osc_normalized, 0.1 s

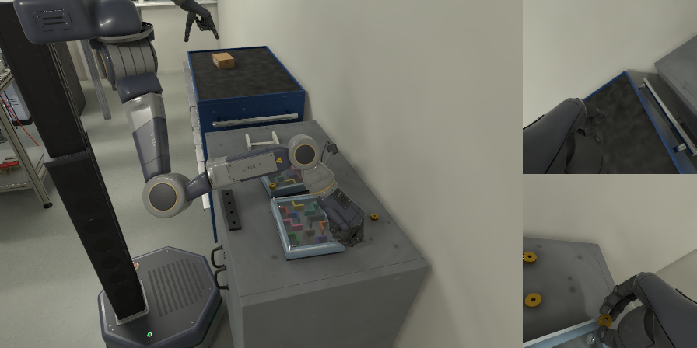R 430 -577 51, 0 0 -100, 50 -86 0, 12, tips 14 32 124, 24 59 125, 6 58 126, -10 43 56, -22 42 51. L 402 291 302, 0 0 -100, -99 12 0, 71, tips 15 12 123, 15 -104 124, 6 -44 74, -10 -41 66, -21 -39 60. Base. Camera 17 -979 643, 36 72 -60, 90 -44 0

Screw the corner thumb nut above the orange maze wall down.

[0.003, 0.001, 0.001, 0.003, 0.005, -0.162, 1.00, 0.000, 0.000, 0.000, 0.000, 0.000, 0.000, 0.000, 0.000, 0.000, 0.000, 0.000, 0.000, 0.000, 0.000, 0.000, 0.000, 0.000, 0.000, 0.000, 0.000, 0.000, -0.48, 0.000, 0.000, 0.000, 0.000, 0.000, 0.000, 0.000, 0.000, 0.000, 0.000, 0.000, 0.000, 0.000, 0.000, 0.000, 0.000, 0.000, 0.000]
